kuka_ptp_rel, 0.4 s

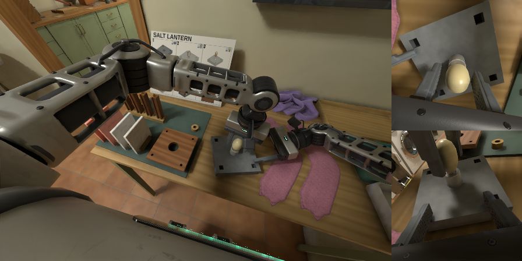R joints 56 49 -84 79 -35 68 -107, 402 -131 44, -27 88 -39, 96 29 0, 80. L joints 86 3 -98 90 86 -82 -109, 381 -64 83, 0 0 -100, 27 96 0, 48. Torso joints 464. Base. Head 14 52. Camera 112 18 470, 60 15 -79, 24 -97 0

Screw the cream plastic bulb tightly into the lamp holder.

R: PTP_REL {A1 0.05, A2 0.05, A3 0.01, A4 0.09, A5 0.00, A6 0.00, A7 0.08}
L: PTP_REL {A1 -0.37, A2 0.23, A3 0.64, A4 0.04, A5 -0.30, A6 -0.49, A7 41.69}
